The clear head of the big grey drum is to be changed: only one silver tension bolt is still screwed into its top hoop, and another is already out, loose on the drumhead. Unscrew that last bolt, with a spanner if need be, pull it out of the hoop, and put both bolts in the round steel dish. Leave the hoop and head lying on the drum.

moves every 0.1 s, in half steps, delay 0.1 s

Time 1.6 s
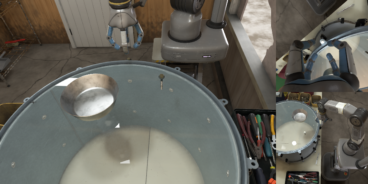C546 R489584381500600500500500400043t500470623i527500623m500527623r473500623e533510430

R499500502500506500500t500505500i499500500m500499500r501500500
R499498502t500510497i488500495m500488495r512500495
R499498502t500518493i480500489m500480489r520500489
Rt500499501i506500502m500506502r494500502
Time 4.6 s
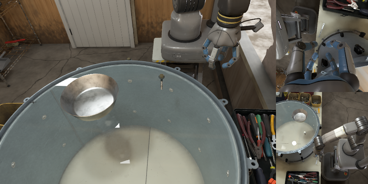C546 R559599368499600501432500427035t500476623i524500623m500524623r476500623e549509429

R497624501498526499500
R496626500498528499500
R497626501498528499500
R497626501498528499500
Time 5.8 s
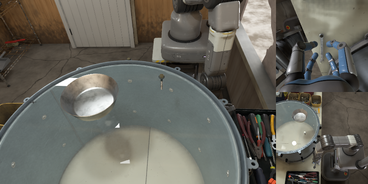C546 R558673366500600501410500456035t500476623i524500623m500524623r476500623e555548382

R496518500
R497508501
hold
R499498502
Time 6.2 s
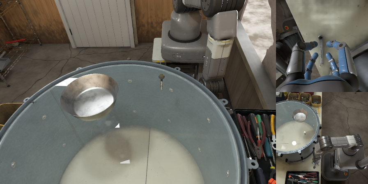C546 R557676366500600500410500455035t500476623i524500623m500524623r476500623e554553380

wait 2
R497500503
R494502504
R491504505
R491504507
R491504507
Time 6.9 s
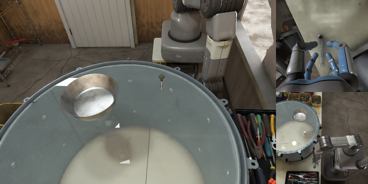C546 R556677366500600500410500455035t500476623i524500623m500524623r476500623e554553380

R491506505
R491506505
R491504505
R491504507
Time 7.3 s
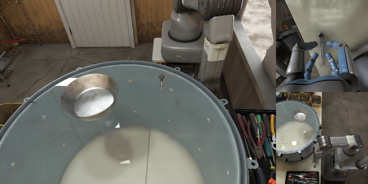C546 R554679367500600500410500455035t500476623i524500623m500524623r476500623e553555379

R491504507
R491504505
R491506505
R492506503
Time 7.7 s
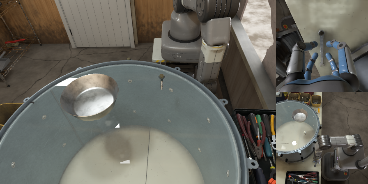C546 R553680368500600500410500456035t500476623i524500623m500524623r476500623e551556379

R494506504
R496508505
R497508503
R497508501
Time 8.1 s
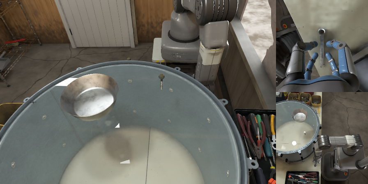C546 R552682368500600500410500455035t500476623i524500623m500524623r476500623e550558378

R499508502
R499498502
hold
hold
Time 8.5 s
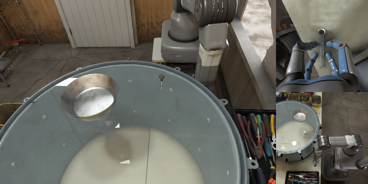C546 R551683369500600500410500455035t500476623i524500623m500524623r475500623e550559378

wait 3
Rt500503500i497500500m500497500r503500500
Rt500511500i489500500m500489500r512500500
Rt500511500i489500500m500488500
Rt500507500i493500500m500493500r507500500
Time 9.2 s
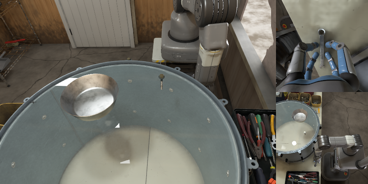C546 R551683368500600500410500455024t500482623i519500623m500519623r481500623e550559378

Rt500506498i490500496m500490496r509500496
Rt500507496i488500494m500489494r511500494
Rt500505498i493500497m500493497r507500497
R499500502i493500497m500493497r507500497
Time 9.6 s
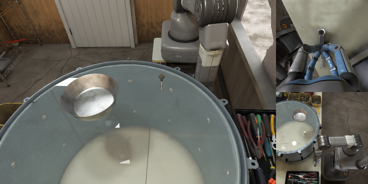C546 R551683368500600500410500456010t500489622i512500622m500512622r488500622e550559378

Rt500504498i492500496m500491496r509500496
R499502502t500505497i491500495m500490495r510500495
Rt500506497i489500494m500489494r511500494
Ri488500493m500488493r512500493
Rt500508496i487500493m500486493r514500493
Ri486500492m500485492r515500492
Rt500509495i484500491m500484491r516500491
Rt500510494i483500490m500483490r517500490
Rt500511494i482500489m500482489r518500489
Rt500512493i481500488m500481488r520500488
R499500502i480500487m500479487r521500487
Rt500513492i479500486m500478486r522500486
R499502502t500514491i478500485m500477485r523500485
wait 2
R499496502
R499486502
R502470505
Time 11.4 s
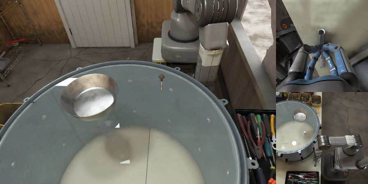C546 R552683368500600500410500455009t500489621i512500622m500512622r488500622e550558378

R505452509
R509434510
R511420514
R511404514
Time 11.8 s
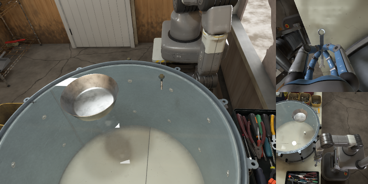C546 R553671370500600500410500455009t500489621i512500622m500512622r488500622e551549381

R510390511
R508380508
R503376503
R499374502
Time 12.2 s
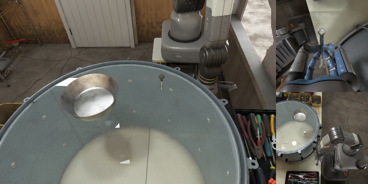C546 R555647372500600500411500455009t500489621i512500622m500512622r488500622e552529395

R499374502
R499374502
R497374501500498500500
R497374501502488501500
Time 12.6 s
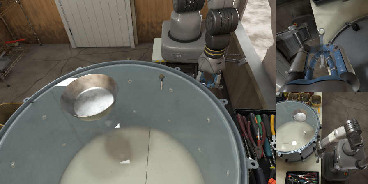C546 R556619372500600499411500455009t500489621i512500622m500512622r488500622e550513416

R497374501502476501500
R488376508500460500500
R473386523503448499500
R446418549503444499500
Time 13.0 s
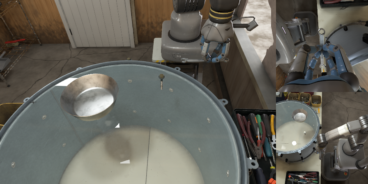C546 R554592373500600499423499436009t500489621i512500622m500512622r488500622e548508434

R422450569500444500500
R407478578500444500500
R401496577502444501500
R395506572503442503500
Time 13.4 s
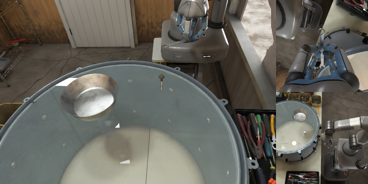C546 R537583388501600499456500410009t500489621i512500622m500512622r488500622e548508451

R394512563501442503500
R399516552501444503500
R405518542501446503500
R419524530501454503500
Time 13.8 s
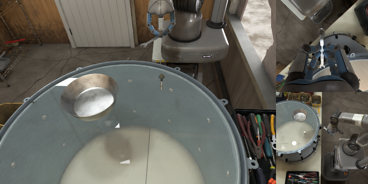C546 R515586401501600499498499400009t500489621i512500622m500512622r488500622e553508454

R437528519501466503500
R462526507501482503500
R480520500
R490512498
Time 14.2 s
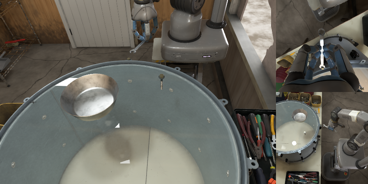C546 R504592404500600500518500402009t500489621i512500622m500512622r488500622e550507447

R494506499
hold
hold
hold
R499500497
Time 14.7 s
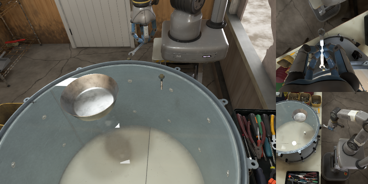C546 R503594403500600500518500402009t500489622i512500622m500512622r488500622e548507445

R496500494500502500500
R495500491
R495500491
R495498491
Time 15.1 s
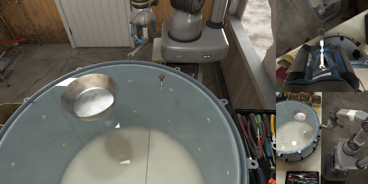C546 R503594402500600500517500402009t500489622i512500622m500512622r488500622e547507444

R495498491
R498498490500502500500
R501498492500506500500
R505498493500510500500
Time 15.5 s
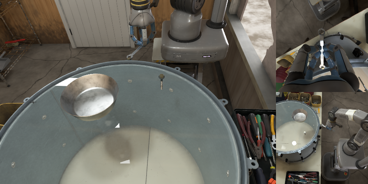C546 R502594400500600500516500401009t500489622i512500622m500512622r488500622e545507443

R505498493500512500500
R506498492498514499500
R506498492498514499500
R506498492500514500500
